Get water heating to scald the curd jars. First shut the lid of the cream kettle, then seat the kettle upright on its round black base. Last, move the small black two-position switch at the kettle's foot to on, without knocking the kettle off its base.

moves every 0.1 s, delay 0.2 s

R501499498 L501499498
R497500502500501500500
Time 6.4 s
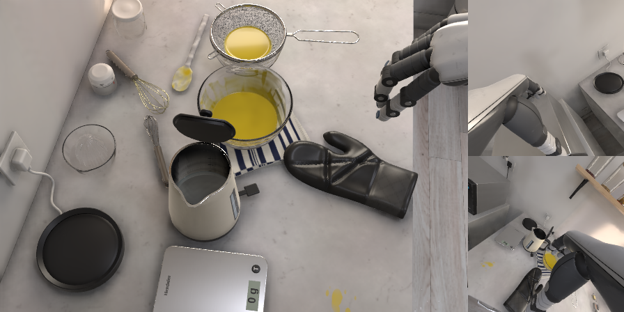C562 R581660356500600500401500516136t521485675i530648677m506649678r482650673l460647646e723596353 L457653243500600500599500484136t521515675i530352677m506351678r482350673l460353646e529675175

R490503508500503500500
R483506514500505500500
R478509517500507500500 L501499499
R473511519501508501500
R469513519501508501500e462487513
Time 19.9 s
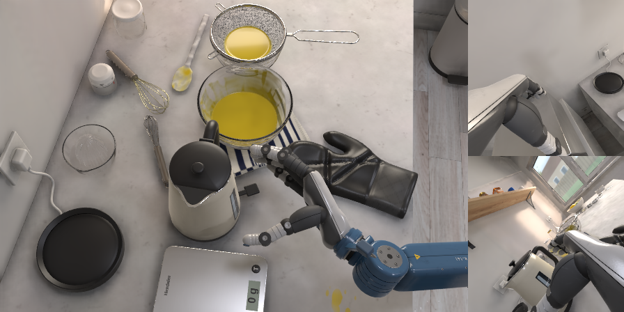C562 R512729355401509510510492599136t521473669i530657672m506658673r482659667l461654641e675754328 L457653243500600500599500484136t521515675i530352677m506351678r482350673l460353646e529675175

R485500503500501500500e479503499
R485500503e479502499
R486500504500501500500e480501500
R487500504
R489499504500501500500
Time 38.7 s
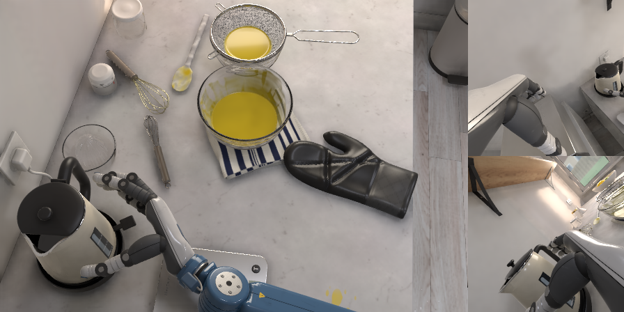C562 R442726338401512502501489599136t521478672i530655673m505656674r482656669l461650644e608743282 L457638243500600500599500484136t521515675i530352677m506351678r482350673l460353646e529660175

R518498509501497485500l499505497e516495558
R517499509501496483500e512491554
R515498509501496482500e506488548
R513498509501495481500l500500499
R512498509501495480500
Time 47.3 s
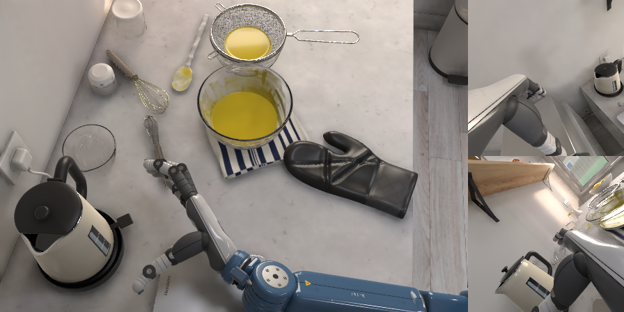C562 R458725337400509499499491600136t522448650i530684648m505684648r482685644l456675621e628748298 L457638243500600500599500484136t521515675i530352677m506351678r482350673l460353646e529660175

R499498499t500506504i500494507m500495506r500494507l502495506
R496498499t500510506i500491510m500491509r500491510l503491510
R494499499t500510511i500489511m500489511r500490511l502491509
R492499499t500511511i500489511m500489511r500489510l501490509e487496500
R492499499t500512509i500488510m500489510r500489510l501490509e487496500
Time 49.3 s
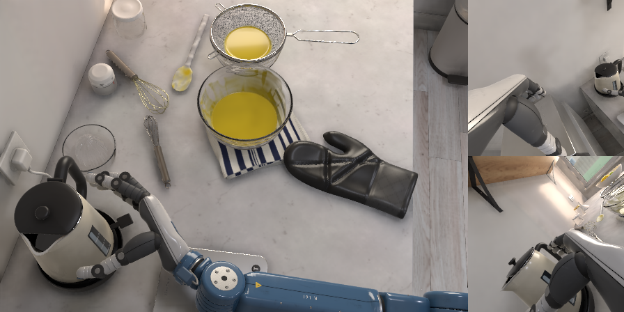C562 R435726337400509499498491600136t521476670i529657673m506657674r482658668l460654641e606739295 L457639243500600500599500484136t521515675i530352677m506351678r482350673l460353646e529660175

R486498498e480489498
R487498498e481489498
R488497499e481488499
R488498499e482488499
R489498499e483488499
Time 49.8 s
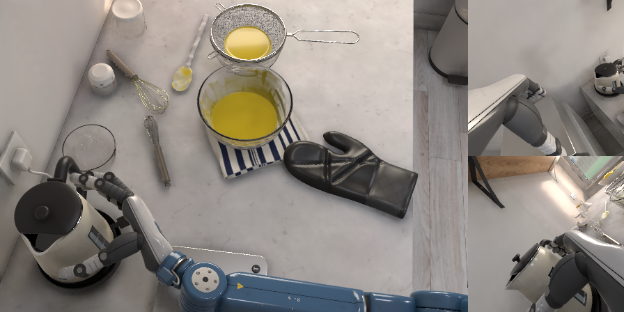C562 R427726337400509499498491600136t521476671i529657673m506657674r482658668l460654641e598735294 L457639243500600500599500484136t521515675i530352677m506351678r482350673l460353646e529660175

R491498499e484490499
R493499499e486490500
R493498499
R494498499
R496498499
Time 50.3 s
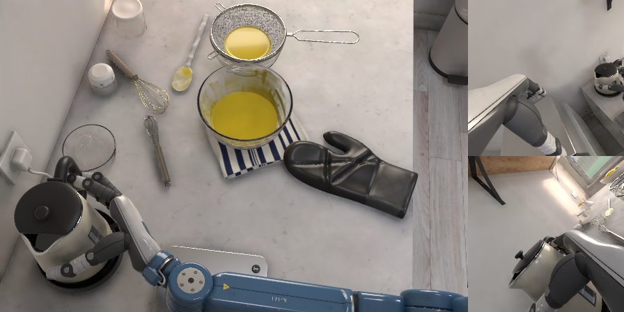C562 R422726337400509499498491600136t521476671i529657673m506658674r482658668l460654641e593731294 L457638243500600500599500484136t521515675i530352677m506351678r482350673l460353646e529660175

R499498499
hold
hold
hold
hold
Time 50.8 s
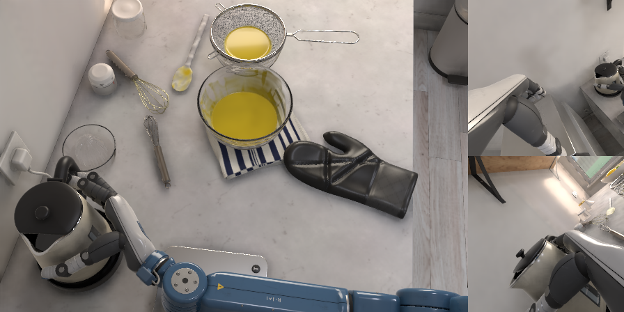C562 R421726337400509499498491600136t521476671i529657673m506658674r482658668l460654641e592730294 L457639243500600500599500484136t521515675i530352677m506351678r482350673l460353646e529660175

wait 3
Rt500503501i500495502m500497501r500498501l500498501
Rt500506503i500492504m500494503r500495503l500495503
Rm500494503l500495503
Ri501494503m500495503r500496503l500495504
Rt500503502i501494502m500495502r500495502l500496503
Rt500503502i501499500m500495501r500495502
R501497498t500504502m500495500r500494501l500497502
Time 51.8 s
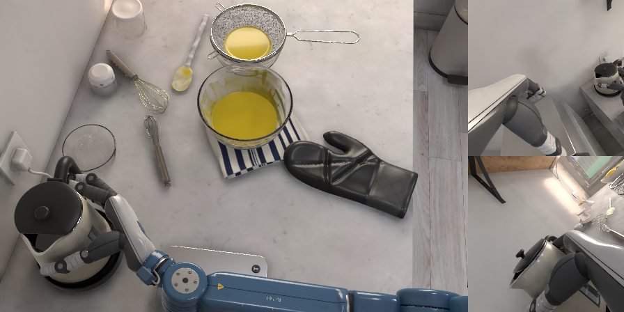C562 R421726337400509499499491600136t521482674i530648677m506650678r482652672l460648645e592730294 L457638243500600500599500484136t521515675i530352677m506351678r482350673l460353646e529660175

Rt500505502m500495500l500497502
Ri500503499m500495500r500495500l500497502
Rt500499500m500495500r500495500l500497502
Rm500495500r500495500l500497502
Rm500495500r500495500l500496502
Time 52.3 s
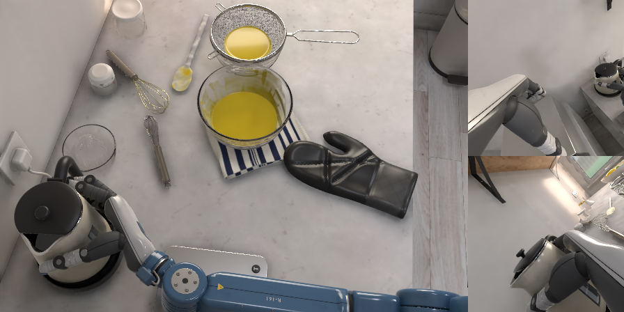C562 R421726337400509499498491600136t521487676i530649676m506643678r482645673l460644648e592730294 L457639243500600500599500484136t521515675i530352677m506351678r482350673l460353646e529660175

Rm500495500r500495500
Rt500504501m499500500r500499500l500499500
Rt499516504i500494502m500498500l500501499
Rt500528506i500487504m500495501l500502499
Rt500522505i500490503r500499500l500502499
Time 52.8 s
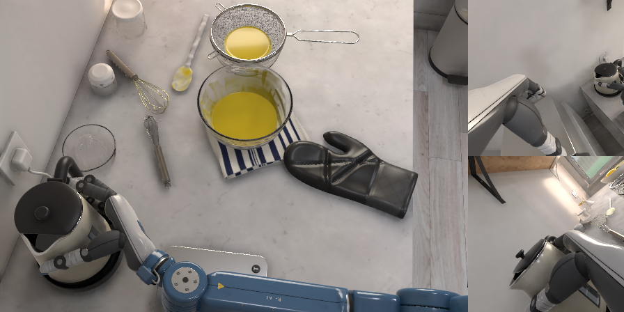C562 R421726337400509499499491600136t522485675i529650676m505638678r483639672l460639650e592730294 L457638243500600500599500484136t521515675i530352677m506351678r482350673l460353646e529660175

R501497499t500523504i500491503m500490500r500496501l500496502
Rt500523503i500489503m500488499l500497502
Rt500525503
R501497499i500487504l500497501
Rt500525503
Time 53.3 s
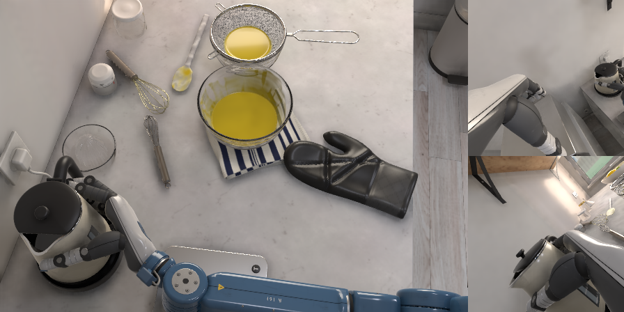C562 R421726337400509500499491600128t522492677i529645678m505637678r482639673l461638650e592730294 L457639243500600500599500484136t521515675i530352677m506351678r482350673l460353646e529660175

Rt500527504m501490500r500497500
R501496497499500501500t500530504i500487503l499500500
R502495497
R503493497t500533504m500492500r500498500
R504492497500499502500t501534504i500486503
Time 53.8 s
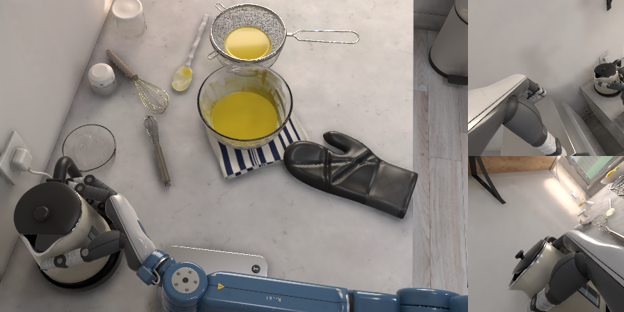C562 R421726337400508500499491600129t521489676i529645678m506635678r482637673l461636651e592731294 L457638243500600500599500484136t521515675i530352677m506351678r482350673l460353646e529660175

R505491498t502536504r500497500
R505491498500500503500
R505490499
R505491498
R505492499501500501500t505536505r500497500
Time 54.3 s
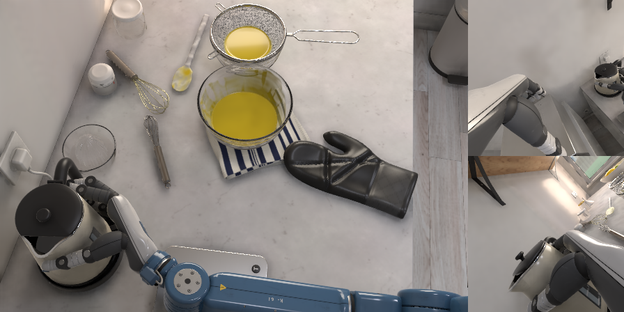C562 R422725337400506500499492600129t519489676i528644678m505634678r482636673l460636651e594732293 L457639243500600500599500484136t521515675i530352677m506351678r482350673l460353646e529660175

hold
R503493499501500501500
hold
hold
Rt506537505i502488503l500502499
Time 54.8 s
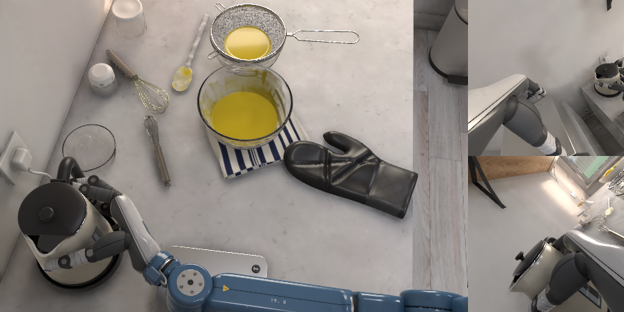C562 R423724337400504500499492600129t519488676i528644678m505634678r482636673l460636651e594732294 L457639243500600500599500484136t521515675i530352677m506351678r482350673l460353646e529660175

hold
hold
R502494498
hold
hold
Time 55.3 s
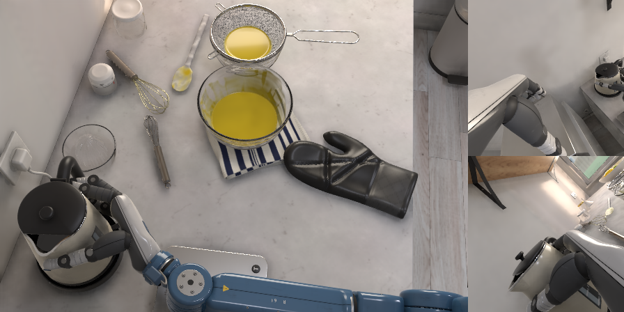C562 R423724337400504500499492600129t520489676i528644678m505634678r482636673l460636651e594732294 L457639243500600500599500484136t521515675i530352677m506351678r482350673l460353646e529660175

hold
hold
R502495499501500499500
R502495500t507537505
R502496501
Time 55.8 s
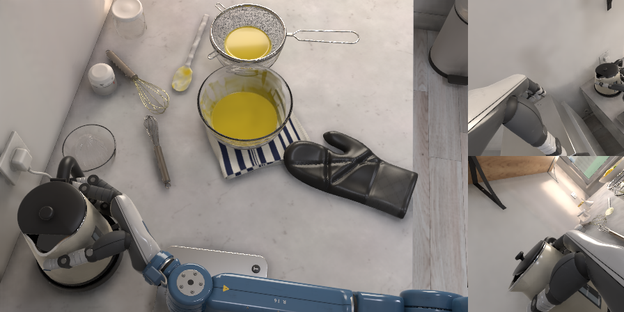C562 R423724337400504500499492600129t520489676i528644678m505634678r482636673l460637651e594732294 L457639243500600500599500484136t521515675i530352677m506351678r482350673l460353646e529660175

R502497500
R502498500501500499500
R502498499
R502499499501500499500
R502499498502500499500
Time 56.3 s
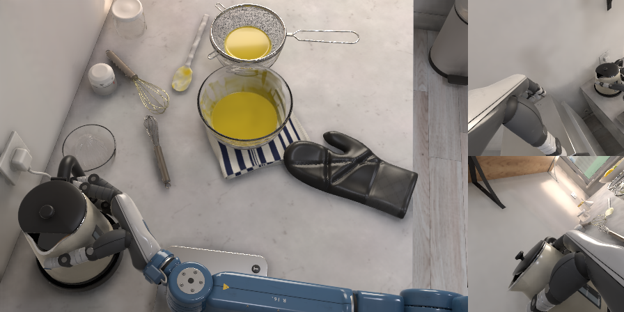C562 R423725338400505500499492600129t521489676i528644678m505634678r482636673l460636651e594732294 L457639243500600500599500484136t521515675i530352677m506351678r482350673l460353646e529660175

R502499498
R502498499501501499500
R501499499t504538504i502489503l498502499
hold
hold
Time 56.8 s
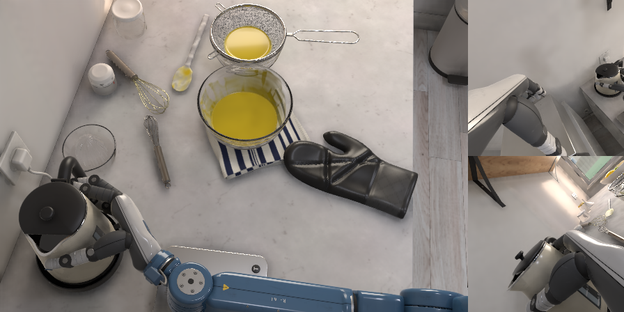C562 R423726338400507500500490600129t522489676i529644678m505634678r482636673l460636651e594732294 L457638243500600500599500484136t521515675i530352677m506351678r482350673l460353646e529660175

hold
R502499498499500500500t501527504i501491502m500494500l499501500
Rt500509502i500497501m500498500r500499500
R502498498t500499500i499500500m499500500r500501500l500501500
Ri499500500m500501500
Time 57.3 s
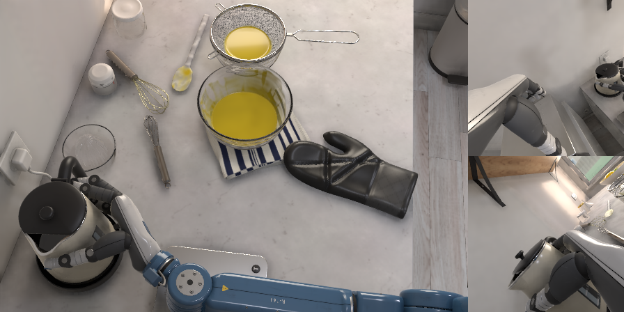C562 R423726337400507500500490600129t523490676i529645678m505635678r482636673l460637651e594732294 L457639243500600500599500484136t521515675i530352677m506351678r482350673l460353646e529660175

Rt501500500i500501500r500501500
Rt501501501m500501500r500501500l500502499
Rt500499500i501504498m500503500r500503500l500504498
Rt499496499i501505497m500509500r500508500l500506497
Rt499492497i501513493m500515499r500513498l499513493
R501498498t498491495i501519489m500516496r500515496l500514492
